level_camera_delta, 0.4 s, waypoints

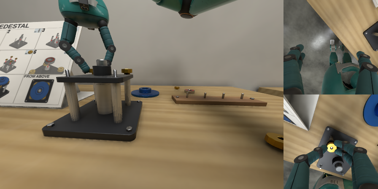R -117 -7 238, 0 100 0, 92 0 39, 15, tips 0 -16 145, 12 16 146, -12 16 146. L -264 -77 -13, 0 100 0, 76 0 65, 126, tips 0 75 145, 12 -74 147, -12 -74 147. Base. Camera 101, 0 26 97, 100 0 0

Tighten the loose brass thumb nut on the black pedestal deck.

R501500501500609500485t500522489i500484494m500483494 L500500500 B500500500
